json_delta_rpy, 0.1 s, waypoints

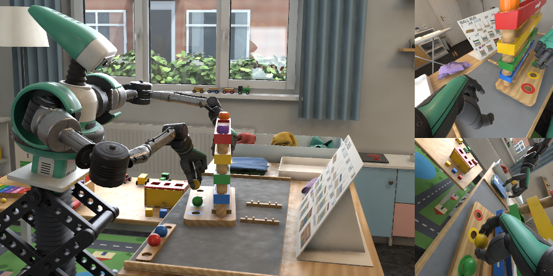R 453 45 88, 24 -3 -97, 12 99 0, 30, tips 15 21 125, 24 67 125, 7 67 125, -10 43 57, -22 41 51. L 509 319 132, -19 -35 -92, -89 46 0, 32, tips 14 -14 124, 15 -80 125, 6 -44 74, -10 -40 66, -21 -39 59. Base. Camera 731 -1541 549, -14 97 -19, 99 15 1

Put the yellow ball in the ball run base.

{"right": {"position": {"x": 6.1, "y": 17.6, "z": -7.7}, "rotation": {"roll": -0.2, "pitch": -0.7, "yaw": 1.3}, "grip": 0.17, "thumb": {"thumb_x": 0.4, "thumb_y": 8.8, "thumb_z": -1.3}, "index": {"index_x": -0.7, "index_y": -4.0, "index_z": -1.0}, "middle": {"middle_x": -0.1, "middle_y": -3.7, "middle_z": -1.3}, "ring": {"ring_x": -0.1, "ring_y": -0.6, "ring_z": 0.3}, "little": {"little_x": 0.2, "little_y": 0.0, "little_z": -0.1}}, "left": {"position": {"x": 0.7, "y": -0.3, "z": -0.6}, "rotation": {"roll": -0.1, "pitch": 0.0, "yaw": 0.0}, "grip": 0.35, "thumb": {"thumb_x": -1.0, "thumb_y": 0.7, "thumb_z": 0.0}, "index": {"index_x": 0.0, "index_y": -0.4, "index_z": 0.9}, "middle": {"middle_x": 0.0, "middle_y": -0.1, "middle_z": -1.2}, "ring": {"ring_x": 0.0, "ring_y": 0.0, "ring_z": 0.1}, "little": {"little_x": 0.0, "little_y": -0.2, "little_z": -1.2}}}
